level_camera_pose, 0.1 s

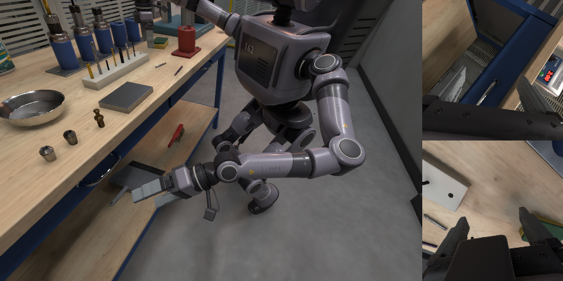R -271 299 1011, 0 100 0, -43 0 90, 94. L -124 454 288, -89 40 -20, -30 -87 -40, 94. Camera 1260, 4 66 75, 100 -6 0
R432575503500600500457500590094 L469613322411540480470413460094

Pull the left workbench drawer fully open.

L459613332406531487471405490094
